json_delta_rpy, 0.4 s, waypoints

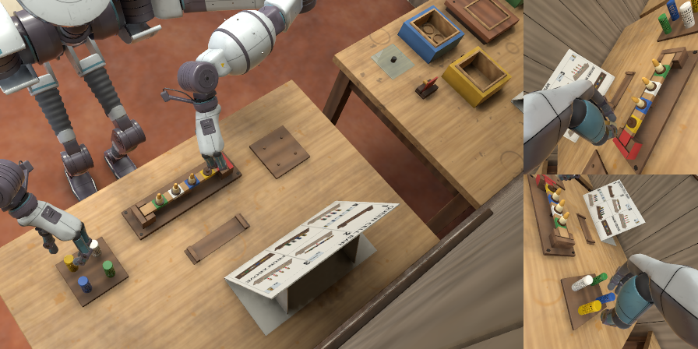R 660 -293 132, 26 -19 -95, 74 66 7, 47, tips 21 24 153, 29 91 155, 6 92 154. L 620 171 120, 14 23 -96, -93 38 -4, 7, tips 21 -45 152, 30 -73 154, 6 -74 154. Base. Camera 1194 -290 1449, -31 36 -88, 56 81 14

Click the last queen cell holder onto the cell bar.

{"right": {"position": {"x": -0.1, "y": -0.1, "z": 1.1}, "rotation": {"roll": 0.1, "pitch": -0.1, "yaw": 0.0}, "thumb": {"thumb_x": 0.1, "thumb_y": 0.1, "thumb_z": 0.0}, "index": {"index_x": 0.0, "index_y": 0.8, "index_z": -0.2}}, "left": {"position": {"x": -7.6, "y": -27.9, "z": -21.0}, "rotation": {"roll": -0.4, "pitch": -0.4, "yaw": 0.3}, "grip": 0.00, "thumb": {"thumb_x": 1.2, "thumb_y": -11.1, "thumb_z": -3.7}, "index": {"index_x": -0.5, "index_y": 7.5, "index_z": -2.7}, "middle": {"middle_x": 0.4, "middle_y": 4.6, "middle_z": -1.9}}, "base": {"forward": 0.7, "left": 0.0, "turn_left": 0.0}}
